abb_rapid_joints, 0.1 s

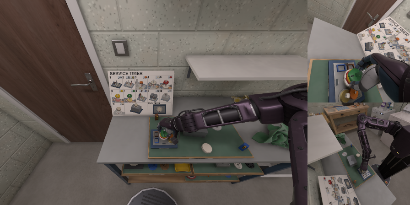R joints 104 25 -130 120 43 -29 66, 412 30 84, -2 1 -100, 52 86 0, 35, tips 13 15 104, 20 62 105, 5 62 105, -9 36 47, -18 35 42. Torso joints 710. Base. Camera 131 18 575, 69 17 -70, 23 -97 0
MoveAbsJ [104.5,25.0,-129.6,120.4,43.1,-28.9,66.2], vmax, fine, tool0;
g_MoveTo 34.8;
Set_thumb [13.0,14.9,104.5];
Set_index [20.1,62.4,105.4];
Set_middle [5.2,62.2,105.4];
Set_ring [-8.9,36.0,47.3];
Set_little [-18.5,35.0,42.3];
Set_torso [709.9];
Set_base [0.0,0.0,0.0];

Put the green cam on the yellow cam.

MoveAbsJ [104.5,25.0,-129.6,120.5,43.1,-28.9,66.3], vmax, fine, tool0;
g_MoveTo 40.4;
Set_thumb [13.0,10.9,104.4];
Set_index [20.1,66.4,105.4];
Set_middle [5.2,66.2,105.4];
Set_ring [-9.1,36.2,47.2];
Set_little [-18.1,35.0,42.2];
